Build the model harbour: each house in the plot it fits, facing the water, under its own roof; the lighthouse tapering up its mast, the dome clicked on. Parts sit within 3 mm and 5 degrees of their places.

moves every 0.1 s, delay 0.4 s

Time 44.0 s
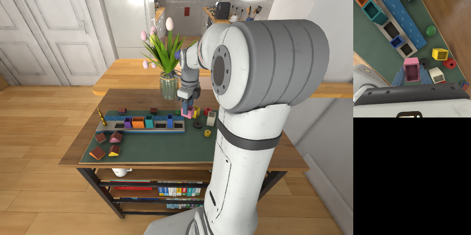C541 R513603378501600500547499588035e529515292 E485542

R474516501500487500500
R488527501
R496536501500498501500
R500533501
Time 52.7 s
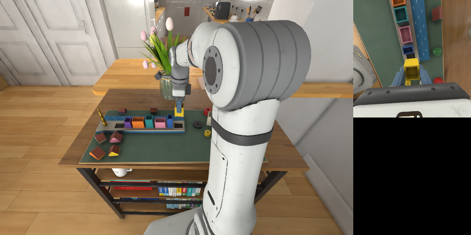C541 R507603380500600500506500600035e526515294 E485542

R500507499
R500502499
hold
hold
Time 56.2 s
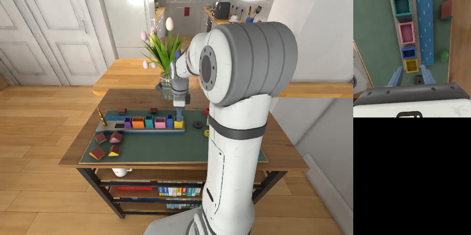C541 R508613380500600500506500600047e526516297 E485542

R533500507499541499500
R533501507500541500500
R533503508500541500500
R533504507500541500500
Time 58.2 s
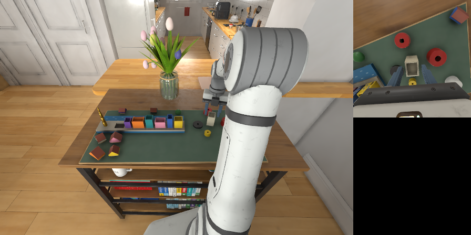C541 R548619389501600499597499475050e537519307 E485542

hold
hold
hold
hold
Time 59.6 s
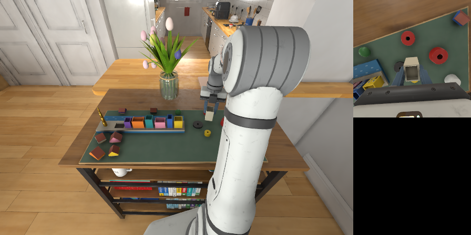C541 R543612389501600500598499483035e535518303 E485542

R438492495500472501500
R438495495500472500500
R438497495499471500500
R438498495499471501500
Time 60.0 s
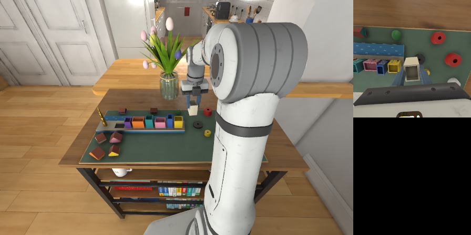C541 R520603387501600500598499520035e529516298 E485542

R437500495500472501500
R438501495500472501500
R438502495500471501500
R438504495500471501500
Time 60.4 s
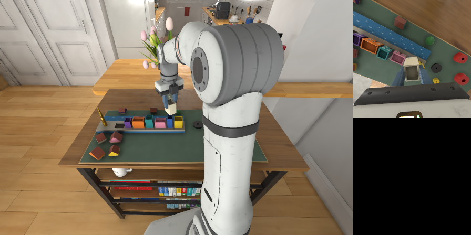C541 R494601384502600500581499558035e522517300 E485542

R438505495500472500500
R440507495500473500500
R445509495500475501500
R456511496500480501500
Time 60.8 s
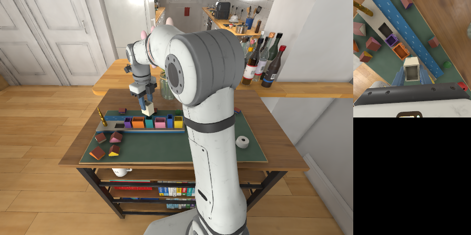C541 R467601382501600500550499586035e512520304 E485542

R469514498500485501500
R483523499500492501500
R495529500
R500525500500500500500
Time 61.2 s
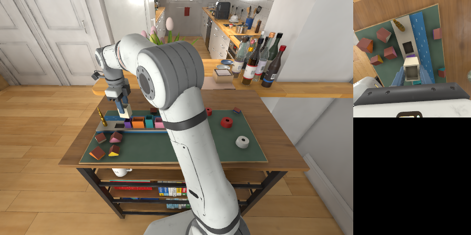C541 R442603380501600500513500599035e500526309 E485542

R501515500
R500507499
hold
R500500500
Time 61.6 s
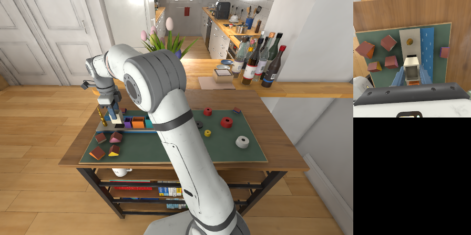C541 R433613379500600500499500600035e494530313 E485542

hold
R501500500
R501501500
R501503500
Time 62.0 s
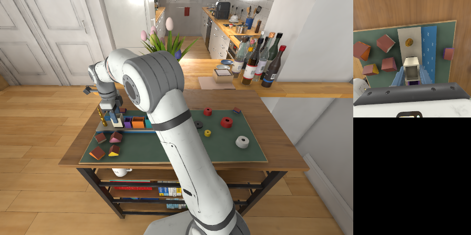C541 R433617379501600500499500600035e493531313 E485542

R500505500
R500505500
R500504500
R501504500
R500504500
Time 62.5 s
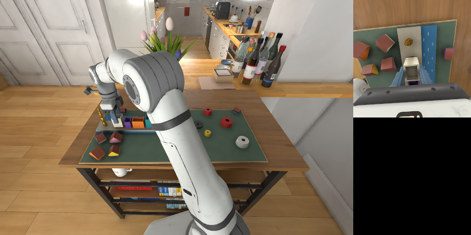C541 R434618379501600500499500600035e493531314 E485542

R500503500
R500502500
hold
hold
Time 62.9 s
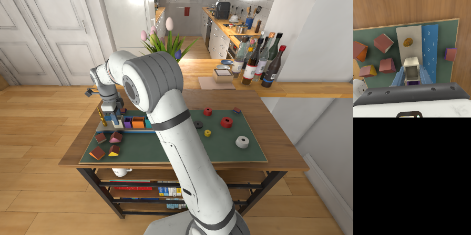C541 R434620379501600500499500600035e493531314 E485542

R500500500
hold
hold
hold
R500500500500500500515
R500500500500500500512
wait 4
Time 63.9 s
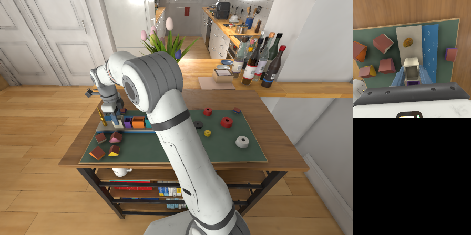C541 R434620379501600500499500600035e492531314 E485542

R500497500
R500489500
R500481499
R500475496
R501477488500498500503
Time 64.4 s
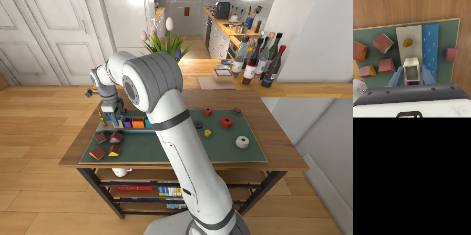C541 R434620379501600500499500600047e492531314 E485542

R501485473500496500500
R501498461500495500500
R501511459500495500500
R501519466500496500500
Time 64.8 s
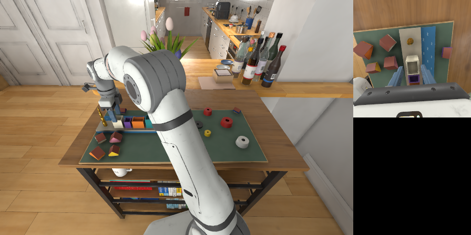C541 R434612378501600500499500600047e494530312 E485542

R501519480
R501514492
R500507499
hold
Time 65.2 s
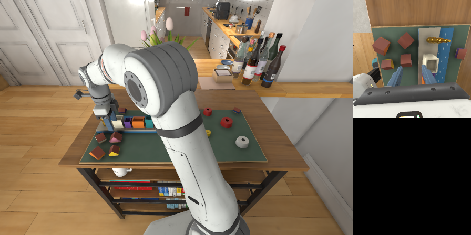C541 R434613363501600501492499600050e497524304 E485542

hold
hold
R500507500
R500516499
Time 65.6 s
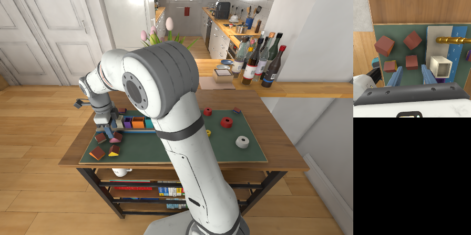C541 R434618359500600501491499600050e498523301 E485542

R500522499
R500523500
R500517500
R500510500500500500478
R500505500
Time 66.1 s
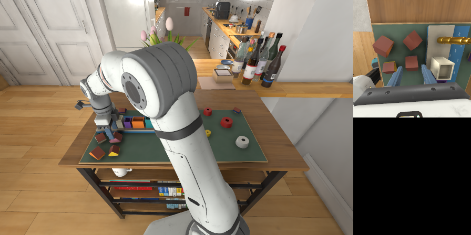C541 R434620359500600501491499600050e497524302 E485542

hold
hold
hold
hold
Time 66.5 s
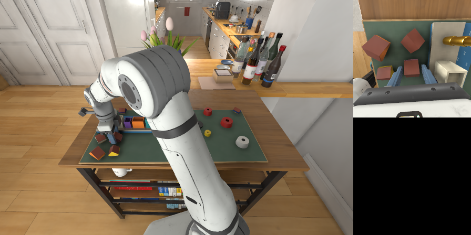C541 R434628359500600500491500600050e495526304 E485542

hold
R501490500500500500490
R503480500
R512470504500501500500
R523466509
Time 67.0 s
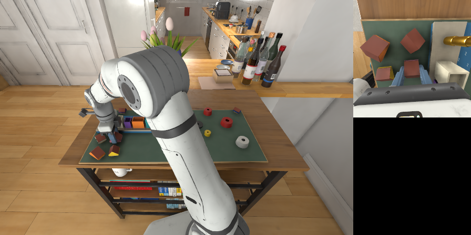C541 R434629359500600500491500600035e494526304 E485542

R536468515500502500500
R544473518500502500500
R549478519500502500500
R551482520500502499500
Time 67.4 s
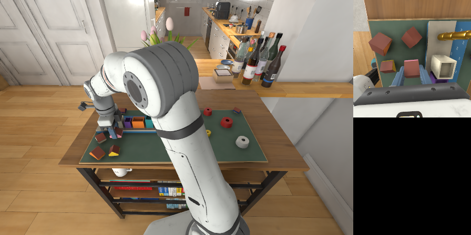C541 R438620361500600500492500600035e498524302 E485542

R552486520500503499500
R552490521
R549494520500502499500
R544500517500502499500
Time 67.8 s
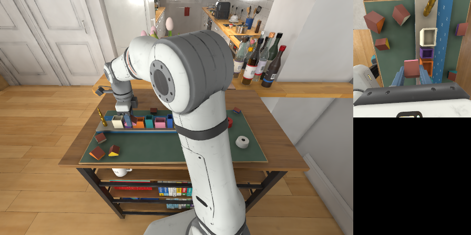C541 R456609368500600500494500600035e509519299 E485542

R531510512
R517518507500501500500
R506519503
R502516501
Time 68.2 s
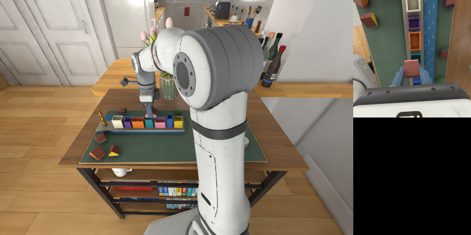C541 R477605377500600500498500600035e517517298 E485542

R501509500
R500503500
hold
hold
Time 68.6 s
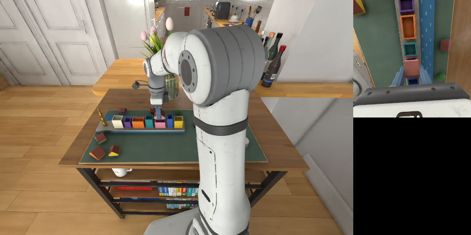C541 R484612379500600499499501600035e519518301 E485542

R500501499
R499502499500501500500
R499504500
R500504500
R500504500
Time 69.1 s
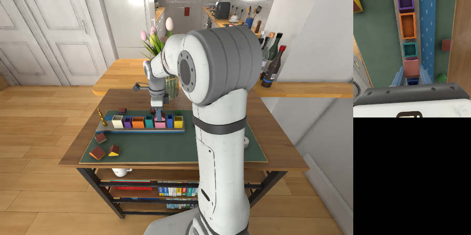C541 R484614379500600500499500600035e518518302 E485542

R500504500
R500505500
R500505500
R500503500
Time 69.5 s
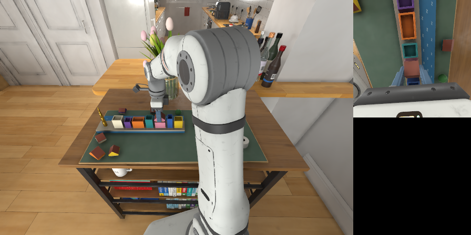C541 R484615379500600500500500600035e518518302 E485542

hold
R500501500500500500500
hold
hold
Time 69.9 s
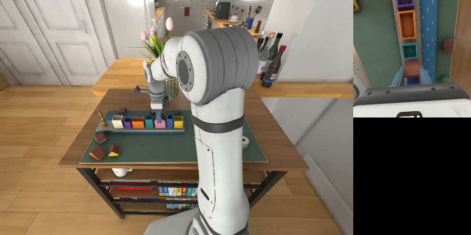C541 R484617379500600500500500600035e518519303 E485542

R500501500500500500514
R500501500500500500512
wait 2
R500500499
hold
R500495500
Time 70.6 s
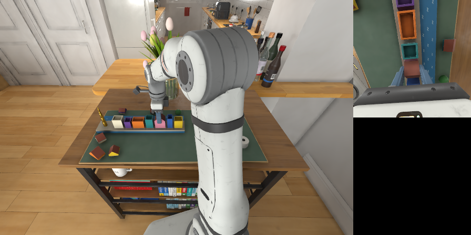C541 R484617379501600500500500600041e518519303 E485542

R500485500
R499476499
R498470498
R490474492500499500503
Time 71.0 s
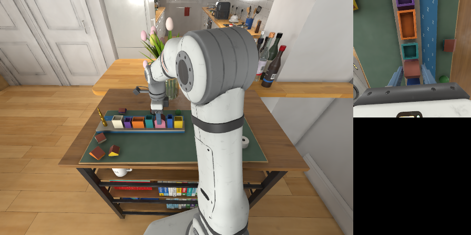C541 R484618379500600500500500600047e518519303 E485542

R476484481500498500500
R464495471500497500500
R458502466500496500500
R457506465500496500500
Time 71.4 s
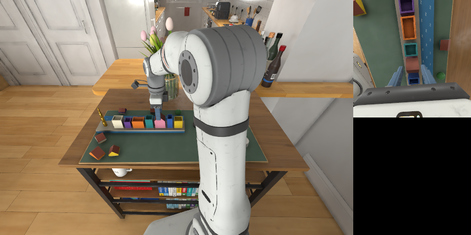C541 R484609379500600500500500600047e519517299 E485542

R456508464499497500500
R456511464499497500500
R456513465500496501500
R458515466500496501500
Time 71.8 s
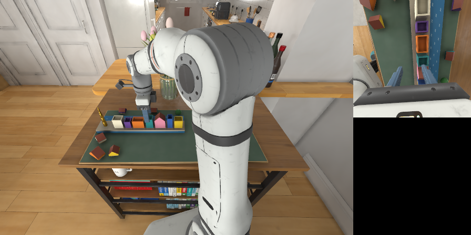C541 R471605368501600501496499600050e517516294 E485542

R461517468499497500500
R469518475499498500500
R480517484
R491512492500499501500
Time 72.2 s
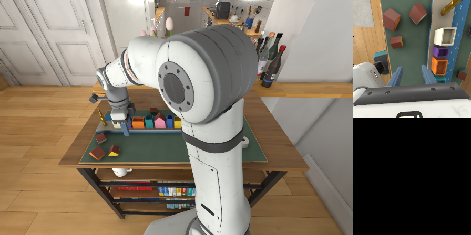C541 R452610353501600501490499600050e512516291 E485542

R497505497
hold
hold
hold
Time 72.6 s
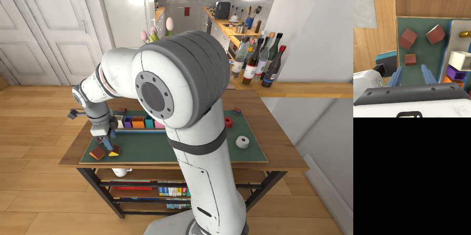C541 R439617342501600500487500599050e505518291 E485542

R500507500
R500516500
R500522500
R500523500
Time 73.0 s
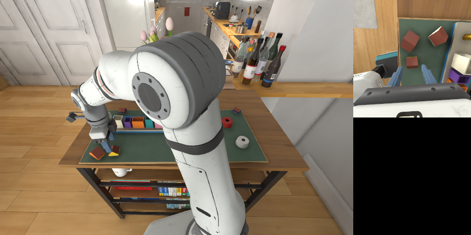C541 R438618341501600501486500599050e504518291 E485542

R500517500
R500510500500500500477
R500505500
hold
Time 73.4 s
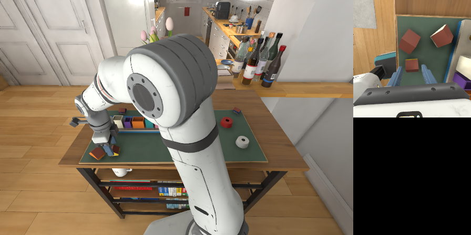C541 R438625341501600500486500599050e502519293 E485542

hold
hold
hold
R500500500
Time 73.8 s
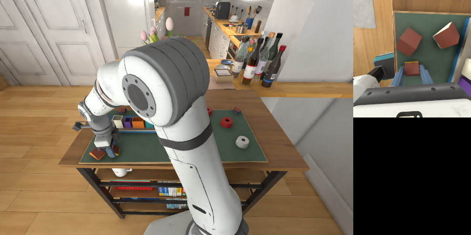C541 R438629341501600500486500599035e500520294 E485542

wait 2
R500491500
R502482501
R510476505500501500500
R521475511
R532475518500502500500
R541477522500502500500
